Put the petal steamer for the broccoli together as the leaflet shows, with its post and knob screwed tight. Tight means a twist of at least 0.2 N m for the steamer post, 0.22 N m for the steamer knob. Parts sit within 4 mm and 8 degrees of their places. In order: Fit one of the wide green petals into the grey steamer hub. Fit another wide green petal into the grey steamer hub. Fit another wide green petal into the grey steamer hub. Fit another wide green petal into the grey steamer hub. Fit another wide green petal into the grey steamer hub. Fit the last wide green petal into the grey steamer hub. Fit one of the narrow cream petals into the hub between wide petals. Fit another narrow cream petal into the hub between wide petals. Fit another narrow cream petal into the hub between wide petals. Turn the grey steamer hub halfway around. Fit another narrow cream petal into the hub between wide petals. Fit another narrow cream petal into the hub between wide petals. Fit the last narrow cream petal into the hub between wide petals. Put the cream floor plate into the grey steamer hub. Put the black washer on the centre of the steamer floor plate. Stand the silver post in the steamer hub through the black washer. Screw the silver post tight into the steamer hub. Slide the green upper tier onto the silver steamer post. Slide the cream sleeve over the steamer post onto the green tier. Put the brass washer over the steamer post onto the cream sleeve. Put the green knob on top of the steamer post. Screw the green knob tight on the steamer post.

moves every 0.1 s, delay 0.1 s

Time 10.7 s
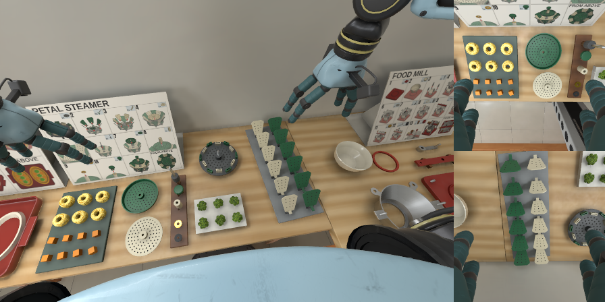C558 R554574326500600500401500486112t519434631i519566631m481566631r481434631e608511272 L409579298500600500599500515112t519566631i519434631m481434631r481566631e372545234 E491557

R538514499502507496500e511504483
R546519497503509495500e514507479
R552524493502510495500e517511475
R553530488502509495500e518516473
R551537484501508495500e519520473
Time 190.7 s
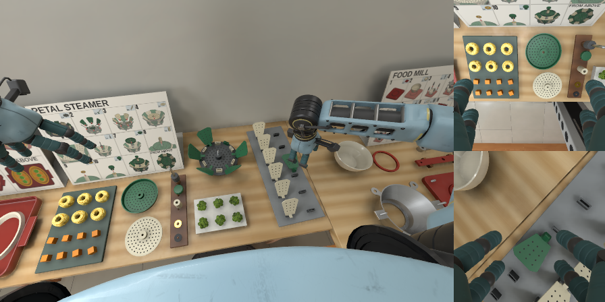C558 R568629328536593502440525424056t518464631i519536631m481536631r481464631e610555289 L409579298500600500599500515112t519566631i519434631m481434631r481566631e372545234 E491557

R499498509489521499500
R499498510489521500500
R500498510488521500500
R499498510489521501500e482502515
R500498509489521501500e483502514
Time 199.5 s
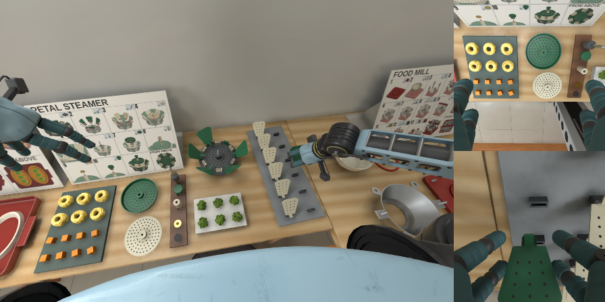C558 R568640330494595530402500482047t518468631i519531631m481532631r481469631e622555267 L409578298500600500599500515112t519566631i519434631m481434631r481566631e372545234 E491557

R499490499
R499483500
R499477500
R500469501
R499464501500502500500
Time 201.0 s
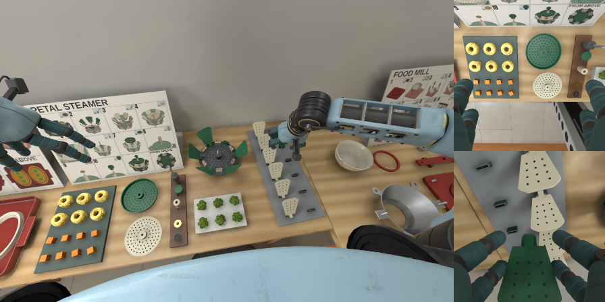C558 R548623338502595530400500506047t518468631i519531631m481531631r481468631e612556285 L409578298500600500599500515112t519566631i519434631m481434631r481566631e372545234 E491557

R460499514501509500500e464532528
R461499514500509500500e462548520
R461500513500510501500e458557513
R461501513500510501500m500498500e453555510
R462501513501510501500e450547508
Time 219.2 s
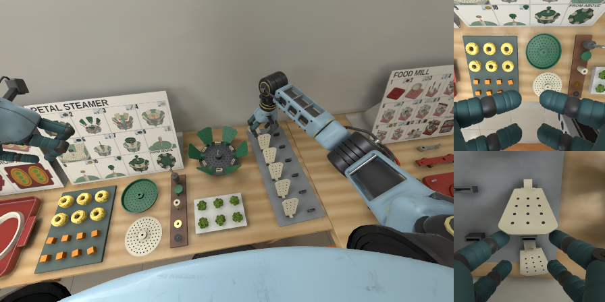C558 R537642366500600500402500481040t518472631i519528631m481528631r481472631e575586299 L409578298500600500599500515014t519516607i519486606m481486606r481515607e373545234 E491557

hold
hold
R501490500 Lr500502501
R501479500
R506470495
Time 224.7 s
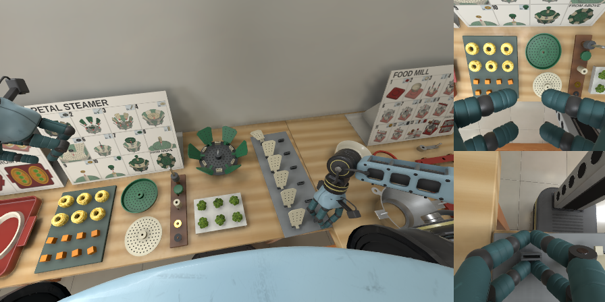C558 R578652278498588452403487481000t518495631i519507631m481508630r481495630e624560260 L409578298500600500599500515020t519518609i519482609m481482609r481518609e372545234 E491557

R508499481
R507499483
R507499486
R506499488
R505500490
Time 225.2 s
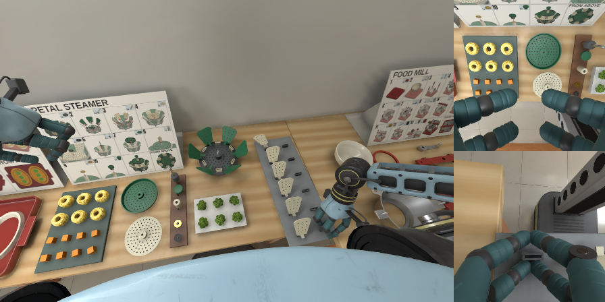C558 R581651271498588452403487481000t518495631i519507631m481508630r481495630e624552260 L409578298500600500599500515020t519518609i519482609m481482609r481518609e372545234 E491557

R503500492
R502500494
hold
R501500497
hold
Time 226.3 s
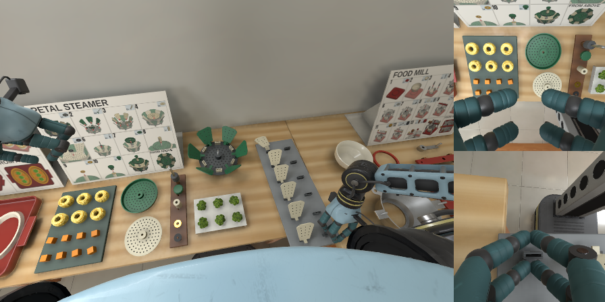C558 R585649272498588452403487480000t518495631i519507631m481508630r481495630e627548264 L411580300500600500599500516020t519518609i519482609m481482609r481518609e375546236 E491557

R504448508501496501500
R501452512501492503500
R495466517502487506500
R490481521503483508500
R488492524503480509500
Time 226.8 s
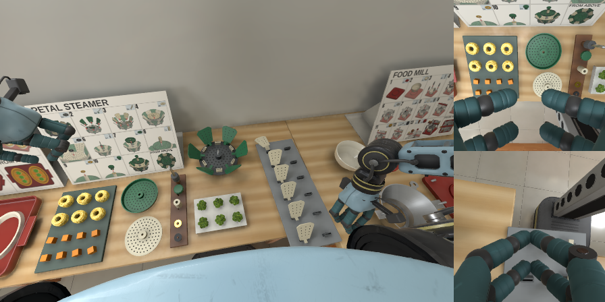C558 R583630273499589454405485472000t518495631i519507631m481508630r481495630e621528259 L409579298500600500599500515020t519518609i519482609m481482609r481518609e372545235 E491557

R487498526503478510500
R486499527503478510500
R485499527502478510500
R484500527502479510500
R483500527501479510500
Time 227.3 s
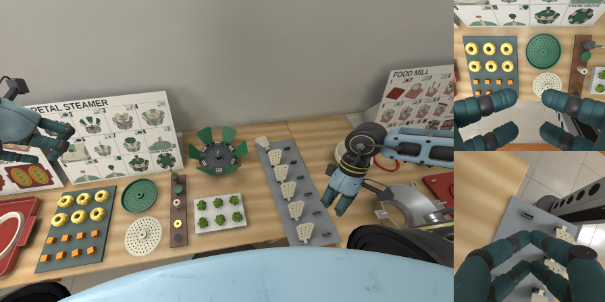C558 R580630288501590457422474444000t518495631i519507631m481508630r481495630e626541264 L411580300500600500599500516020t519518609i519482609m481482609r481518609e375546236 E491557

R483501528500478511500
R484501528500478511500i500494498
R484501529499478510500t500500499i500498498m500500499r500500499
R483501530499478510500t500494499i500504499m500505500r500494500e478555519
R483501530498478509500t500489500i500509500m500508501r500490501e476543526
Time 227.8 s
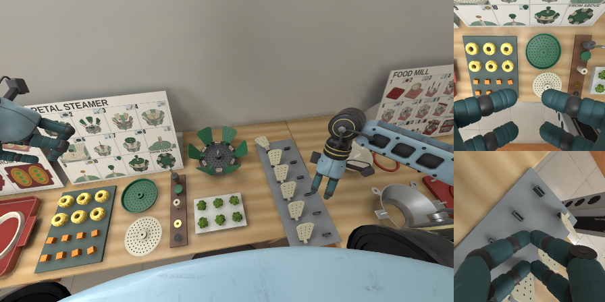C558 R573631300500590457447463424000t518494631i519507631m481508630r481494630e624567266 L411580300500600500599500516020t519518609i519482609m481482609r481518609e375546236 E491557

R482501530497478509500i500509500m500508501r500490501e475530530
R482500530496478509500e475520534
R481499531496478509500e474512537
R480499533495478509500e472507541
R479499537495478508500e468502544
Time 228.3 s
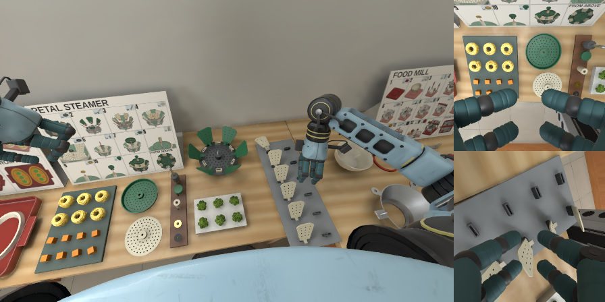C558 R563629310502587451480452414017t518484631i519516631m481516631r481484631e610579278 L409579298500600500599500515020t519518609i519482609m481482609r481518609e372545234 E491557

R477499540494478508500e463497547
R475500543494478507500e459491548
R474500546495480506500e454486548
R473501549496484505500e449481547
R472504551498489503500e444478544
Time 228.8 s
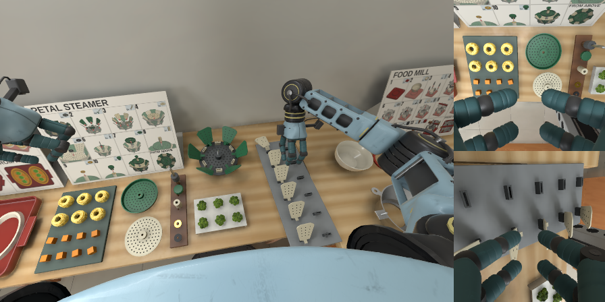C558 R554629326508583444508444418017t518484631i519517631m481517631r481483631e597578293 L409579298500600500599500515020t519518609i519482609m481482609r481518609e372545234 E491557

R473508548e442477538
R482515535e453484525
R491520519e470494513
R499518506e486500504
R501512500
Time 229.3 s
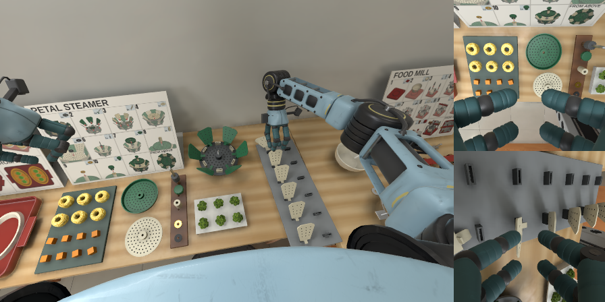C558 R546634341511581443515442420017t518484631i519517631m481517631r481483631e577571306 L409579298500600500599500515020t519518609i519482609m481482609r481518609e373545233 E491557

hold
hold
hold
hold
R502501499
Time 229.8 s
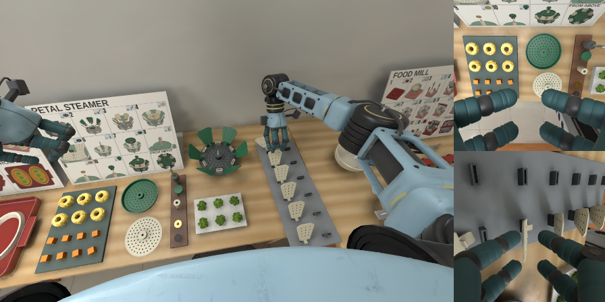C558 R546637341511582444515443419017t518484631i519517631m481517631r481483631e576571307 L409579298500600500599500515020t519518609i519482609m481482609r481518609e372545234 E491557

R503502500
R503504500501501500500
R503506499
R502507497
R502507495
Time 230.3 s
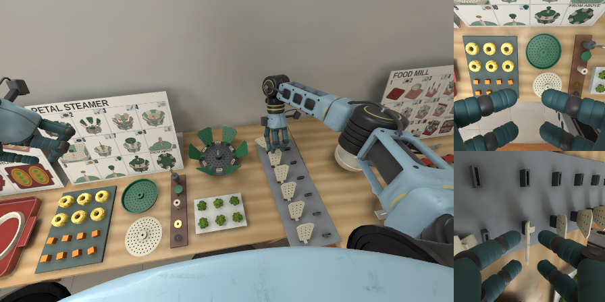C558 R547638342510583444515443419017t518484631i519517631m481517631r481483631e576572307 L409579298500600500599500515020t519518609i519482609m481482609r481518609e372545234 E491557

R501506495
R501505496
R501503497
hold
hold
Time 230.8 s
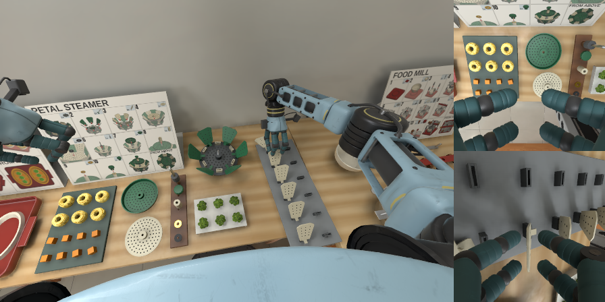C558 R547641340510583445514444419017t518484631i519517631m481517631r481483631e576573306 L409579298500600500599500515020t519518609i519482609m481482609r481518609e372545234 E491557

hold
hold
hold
R501500498
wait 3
Rt500505500i500495500m500495500r500505500
R501499499
Rt500505500i500495500m500495500r500505500
Rt500505500i500495500m500495500r500505500
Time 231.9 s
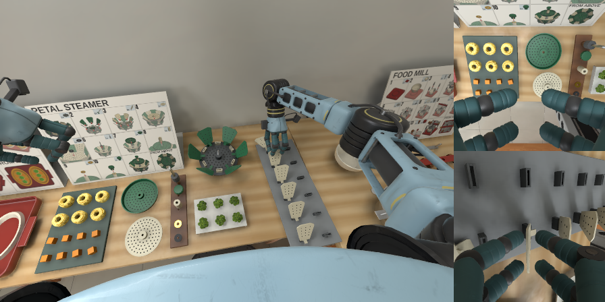C558 R547641340510583445514444419009t518488631i519513631m481513631r481487631e577573306 L409579298500600500599500515020t519518609i519482609m481482609r481518609e372545234 E491557

Rt500505500i500495500m500495500r500505500
Rt500505500i500495500m500495500r500505500
Rt500505500i500495500m500495500r500505500
Rt500502499i500498499m500498499r500502499
Rt500504498i500493497m500493497r500506497
Rt500505497i500491496m500492496r500508496
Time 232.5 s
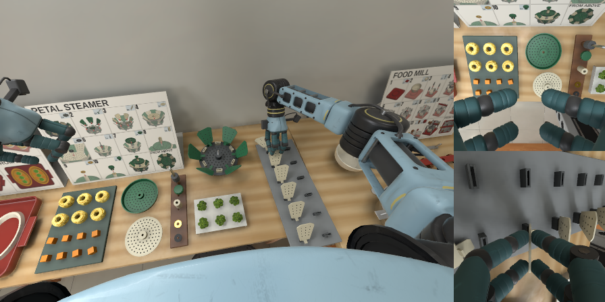C558 R547641340510583445514444419000t518493632i519509632m481508632r481492631e577573306 L409579298500600500599500515020t519518609i519482609m481482609r481518609e372545234 E491557

Ri500491496
Ri500492496
Rr500507497
hold
R500497499
R500494499
R500490498
R500488498
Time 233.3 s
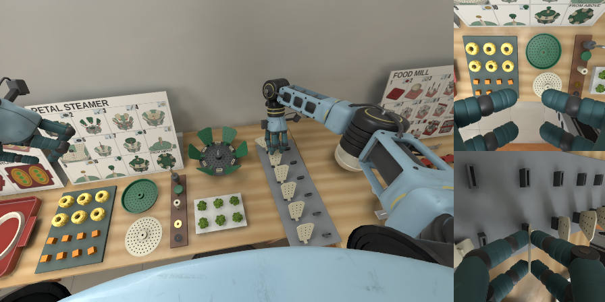C558 R547640340510583445514444419000t518493631i519508631m481507631r481493631e577573306 L409579298500600500599500515020t519518609i519482609m481482609r481518609e372545234 E491557

R500488499
R500489500
R500491500
R500493499
hold
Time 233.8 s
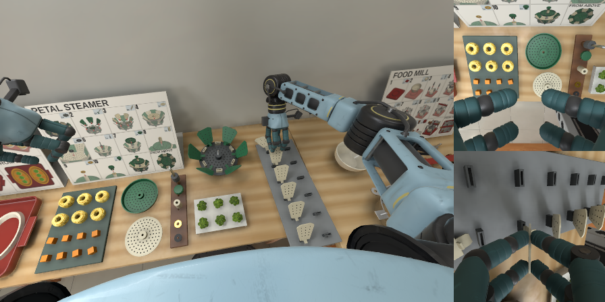C558 R547636340510583445514444419000t518493631i519508631m481507631r481493631e578571306 L409579298500600500599500515020t519518609i519482609m481482609r481518609e372545234 E491557

hold
hold
hold
R500493498
R500486496e505489502
R501475494e510479503
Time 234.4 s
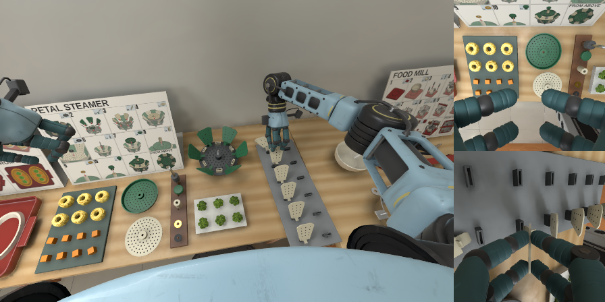C558 R547635340510583445514444419000t518493631i519508631m481507631r481493631e579571306 L409579298500600500599500515020t519518609i519482609m481482609r481518609e372545234 E491557

R502467492500501500500e514472503
R502458492499504500500e516467502
R502453492499509500500e517466500
R497462498499515500500e510475499
R491475504499520500500
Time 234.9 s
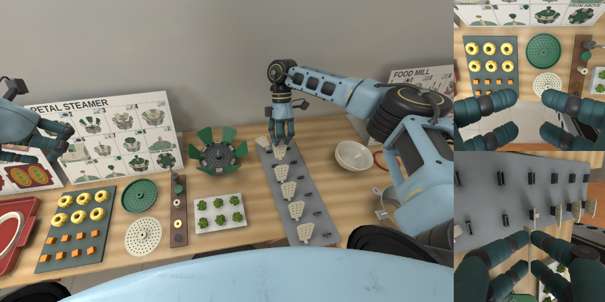C558 R547619338508583445510444418000t518493631i519508631m481507631r481493631e586557306 L409578298500600500599500515020t519518609i519482609m481482609r481518609e372545234 E491557

R485488509499523500500
R481495511500525500500
R479498512500525500500
R477499512501525500500
R476500512501525500500
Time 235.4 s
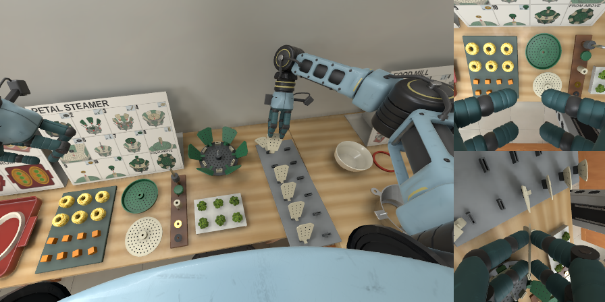C558 R541616341492583444485444419000t518493631i519508631m481507631r481493631e585557307 L409579298500600500599500515020t519518609i519482609m481482609r481518609e372545234 E491557

R476500512501526500500
R475499512500526501500
R474500512500525501500
R473500512500525500500
R472500512501525500500
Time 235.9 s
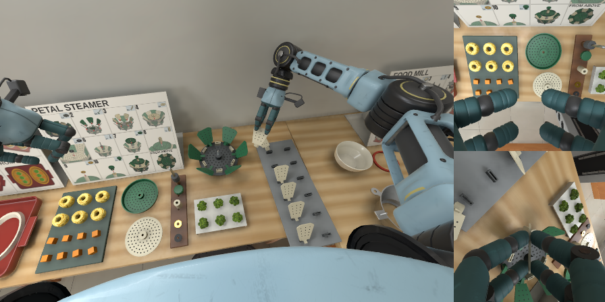C558 R530616347473583451458444429000t518493631i519508631m481507631r481493631e583559308 L409579298500600500599500515020t519518609i519482609m481482609r481518609e372545234 E491557

R471500512501525500500
R470502512501525500500
R471510512501522500500
R474519510501518500500
R482529506
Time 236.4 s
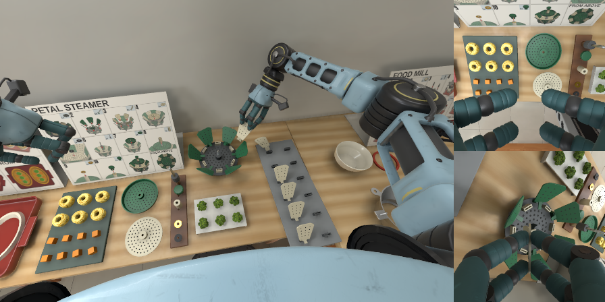C558 R518617353459583463436445447000t518493631i519508631m481507631r481493631e581560308 L409579298500600500599500515020t519518609i519482609m481482609r481518609e372545234 E491557

R490534501
R497532499
R500526497
R501516498
hold
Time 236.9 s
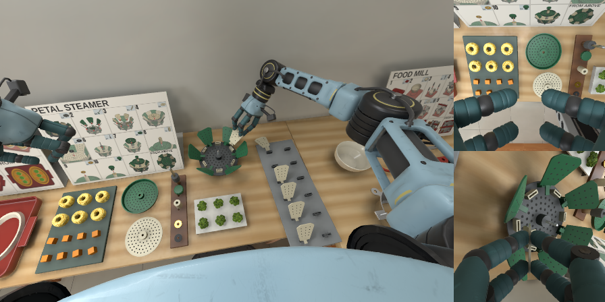C558 R513629354455583467431445453000t518493631i519508631m481507631r481493631e577565308 L409579298500600500599500515020t519518609i519482609m481482609r481518609e373545233 E491557

R501502499500501500500
hold
hold
hold
R501501498
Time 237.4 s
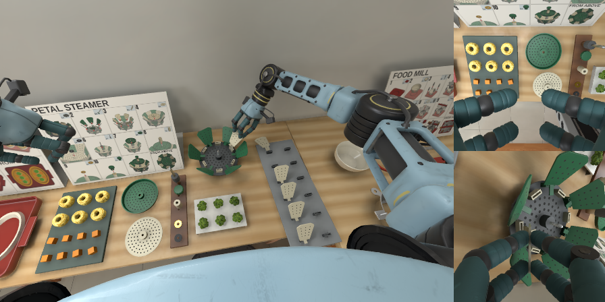C558 R513631354455583468431445454000t518493631i519508631m481507631r481493631e576566308 L409579298500600500599500515020t519518609i519482609m481482609r481518609e373545233 E491557

R501503498
R501505498
R501505499
R501504499
hold
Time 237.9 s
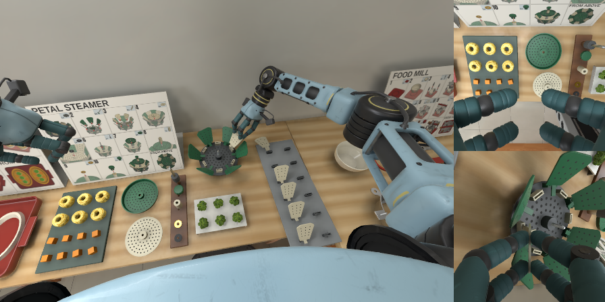C558 R513632354455583468431445454000t518493631i519508631m481507631r481493631e576567308 L409579298500600500599500515020t519518609i519482609m481482609r481518609e373545234 E491557

hold
hold
R501499498
R501500497
hold
R500501498
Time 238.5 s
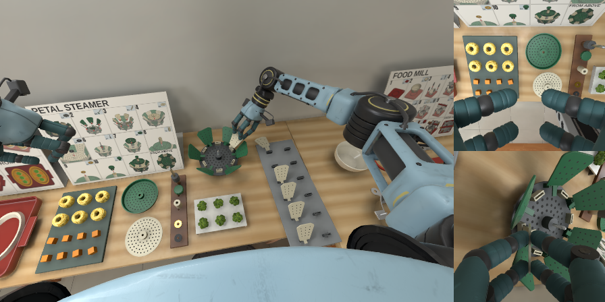C558 R513633354455583468431445454000t518493631i519508631m481507631r481493631e576567308 L409579298500600500599500515020t519518609i519482609m481482609r481518609e373545233 E491557

R500501498
hold
R500501499
R501502499
hold
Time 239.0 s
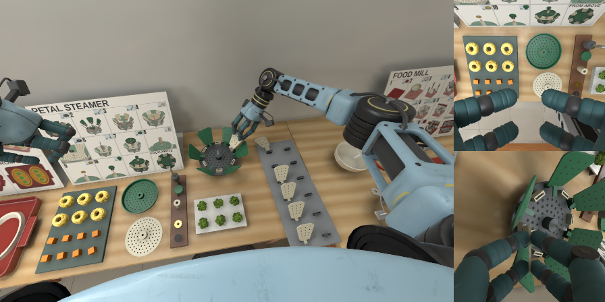C558 R512634354455583468431445454000t518493631i519508631m481507631r481493631e576567308 L409579298500600500599500515020t519518609i519482609m481482609r481518609e373545233 E491557

hold
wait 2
R500500499
R500502499
hold
R500503499
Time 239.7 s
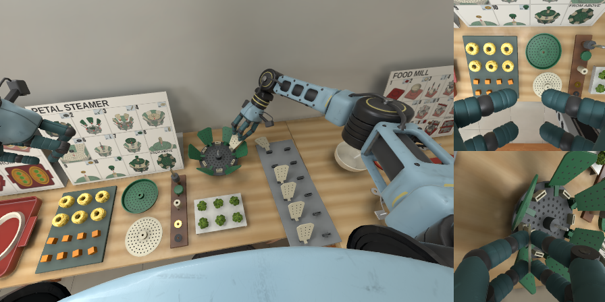C558 R512635354455583468431445454000t518493631i519508631m481507631r481493631e575568308 L409579298500600500599500515020t519518609i519482609m481482609r481518609e373545233 E491557

hold
hold
hold
R501499498
hold
hold
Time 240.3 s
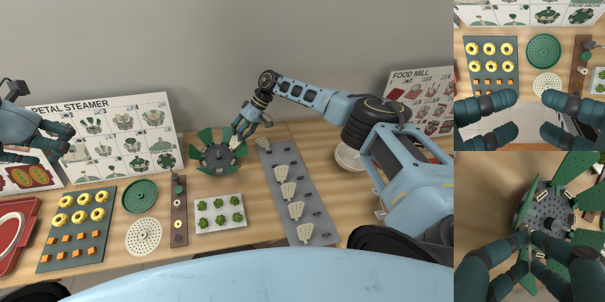C558 R512635354455583468431445454000t518493631i519508631m481507631r481493631e575568308 L409579298500600500599500515020t519518609i519482609m481482609r481518609e373545233 E491557

hold
Rt500502499i500496498m500496498r500504498
Rt500501500i500500499m500500501r500499500
Rt500498500i500502500m500502500r500498500
Rt500497500i500503500m500503500r500497500
hold
Ri500501500
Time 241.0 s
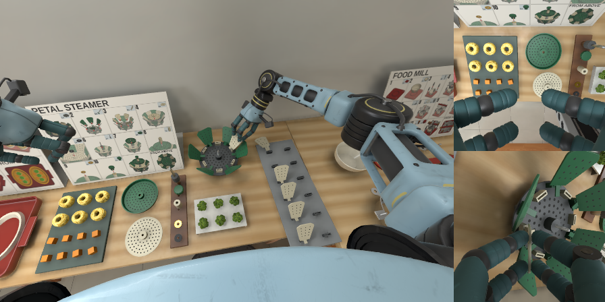C558 R512635354455583468431445454002t518492631i519510631m481509631r481491631e575568308 L409579298500600500599500515020t519518609i519482609m481482609r481518609e373545233 E491557

R501499499t500497500i500501500m500502500r500497500
R501498500i500501500m500502500
R502496500t500495500i500503500m500504500r500495500
R502495500t500495500r500495500
Rt500495500r500495500
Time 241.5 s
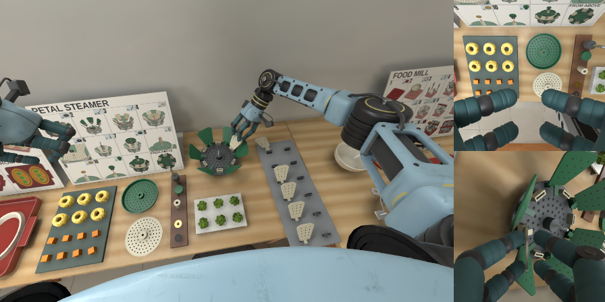C558 R512634354455583468431445454009t518487631i519513631m481513631r481487631e575568308 L409579298500600500599500515020t519518609i519482609m481482609r481518609e373545234 E491557

R502497499t500497500r500496501
Rt500500501i500501500r500499500
Rt500499500r500499500
Rt500503499i500495498m500495498r500505498
Rt500501500i500501500m500501500r500502500
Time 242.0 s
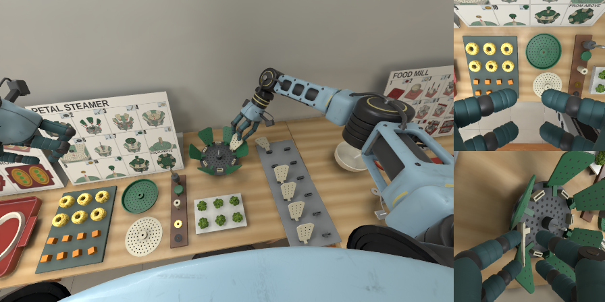C558 R513634354455583468431445454014t518484631i519514631m481514631r481484631e576567308 L409579298500600500599500515020t519518609i519482609m481482609r481518609e373545234 E491557

R501499499i500501500m500501500
R501497500m500502501
R502495501
R503492501
R504490501
R505487502
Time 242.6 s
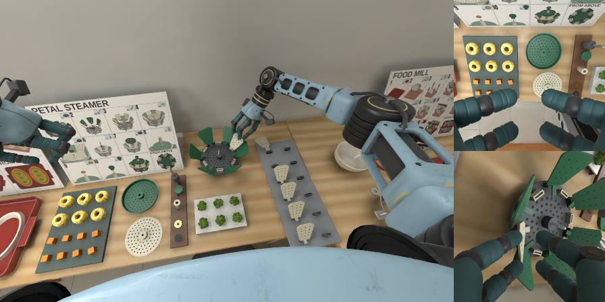C558 R513633355455583468431445454013t518485631i519514631m481515631r481485631e576567308 L409579298500600500599500515020t519518609i519482609m481482609r481518609e372545233 E491557

R507486501500499500500
R509487495500497500500
R511489488500493500500
R516492483500487501500
R521495481500481501500t500498500i500502501m500502500r500498501
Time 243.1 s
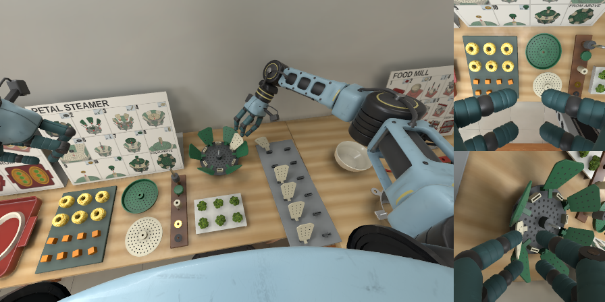C558 R516627353457583466433445451013t518485631i519515631m481515631r481486631e580564308 L409579298500600500599500515020t519518609i519482609m481482609r481518609e373545233 E491557

R524498479500477501500
R525500478500475500500r500498500
R525501478500475500500i500501500
R525500479499475500500
R525500479499474500500
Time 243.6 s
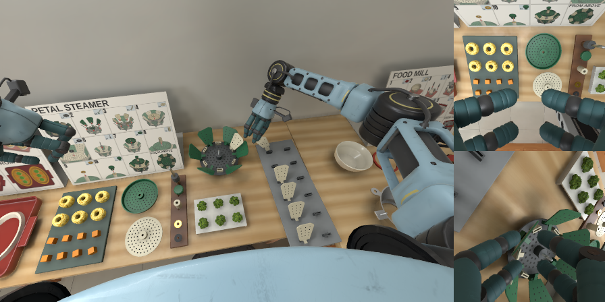C558 R526627345468583455452445432017t518483631i519516631m481516631r481484631e584563306 L409579298500600500599500515020t519518609i519482609m481482609r481518609e372545234 E491557

R526500479499474500500
R526500480499474500500
R526500480499474500500
R525499480500475500500
R526499479500475500500
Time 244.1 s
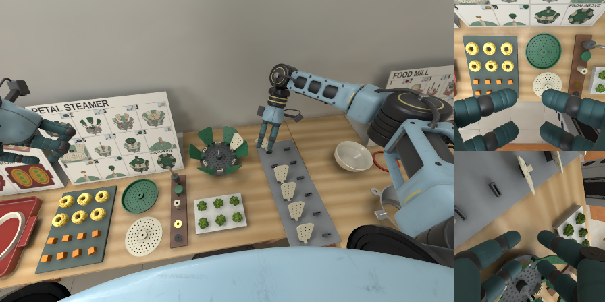C558 R535627338484583446476444420017t518483631i519516631m481516631r481483631e586563305 L409579298500600500599500515020t519518609i519482609m481482609r481518609e372545234 E491557

R526499478500475500500
R527501477499475500500
R525509478499477500500
R522518480499480500500
R515526486499486500500
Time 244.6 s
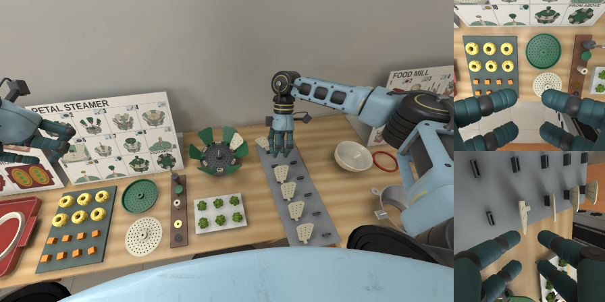C558 R546628329503583444505444417017t518483631i519516631m481516631r481483631e592562303 L409579298500600500599500515020t519518609i519482609m481482609r481518609e372545234 E491557

R508528493
R503521498
hold
hold
hold
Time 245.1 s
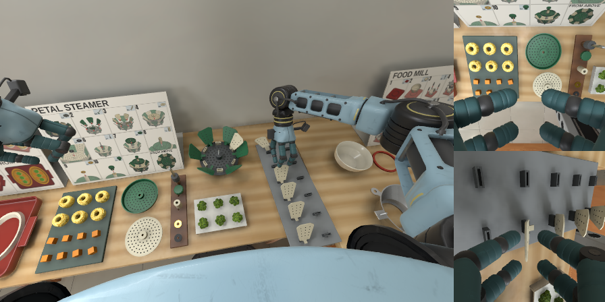C558 R550637326510582444515443419017t518483631i519516631m481516631r481483631e591565302 L409579298500600500599500515020t519518609i519482609m481482609r481518609e372545234 E491557

hold
hold
R500501498
R500503496
R500505494
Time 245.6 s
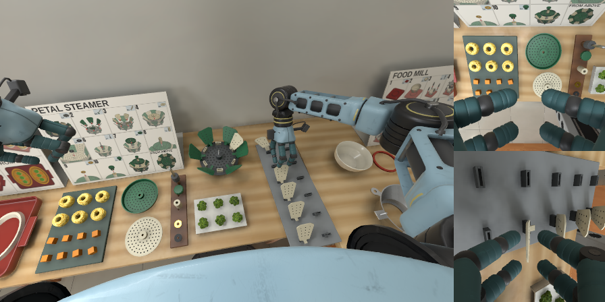C558 R550637326510583444515444419017t518483631i519516631m481516631r481483631e592565302 L409579298500600500599500515020t519518609i519482609m481482609r481518609e372545234 E491557

R501507493500501499500
R501508492
R502508492
R502507493500500500500
R501505495
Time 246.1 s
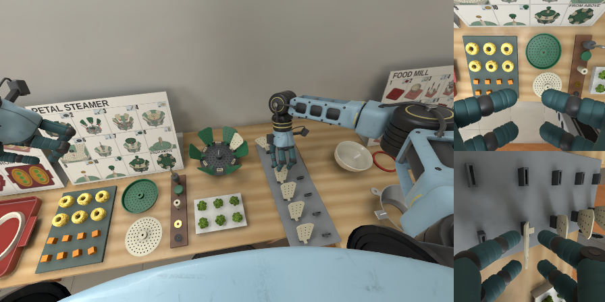C558 R550640323510582444514443419017t518483631i519516631m481516631r481483631e592566301 L409579298500600500599500515020t519518609i519482609m481482609r481518609e372545234 E491557

hold
R500502498
hold
R501500499
hold
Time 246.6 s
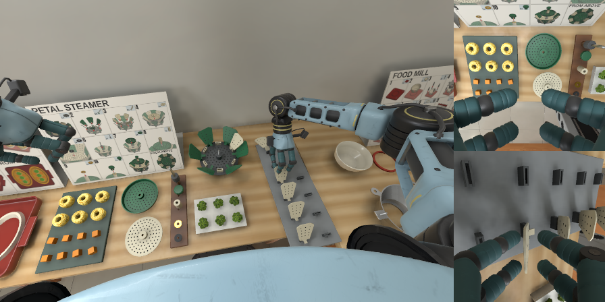C558 R550641323510582444514443419017t518483631i519516631m481516631r481483631e592567301 L409579298500600500599500515020t519518609i519482609m481482609r481518609e372545234 E491557

hold
R501499500
R502498502t500506500i500495500m500495500r500505500
hold
Ri500495500m500495500
Rt500506500i500495500m500494500r500505500
Rt500506500i500495500m500494500r500505500
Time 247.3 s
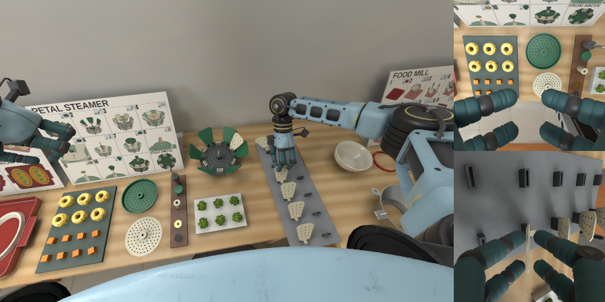C558 R550641323510582444514443419006t518490631i519511631m481511631r481488631e592566301 L409579298500600500599500515020t519518609i519482609m481482609r481518609e372545234 E491557

Rt500506500i500495500r500505500
Ri500495500m500495500r500505500
Rt500502499i500498499m500497499r500501499
Rt500505497i500493496m500492496r500506497
R501498499t500507496i500491495m500490495r500508496
R501496499m500491496
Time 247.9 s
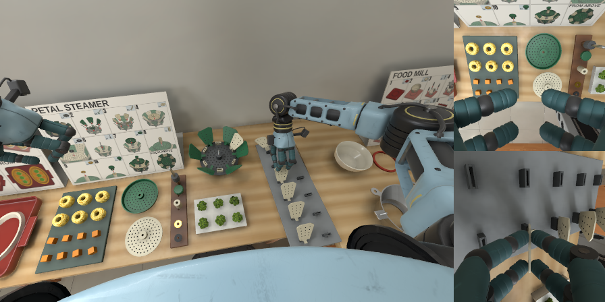C558 R550641323510582444514443419000t518493632i519508631m481507632r481492631e592566301 L409579298500600500599500515020t519518609i519482609m481482609r481518609e372545234 E491557

R501492499i500492497
R500489499
R500488499r500507497
R501488499
R501489500
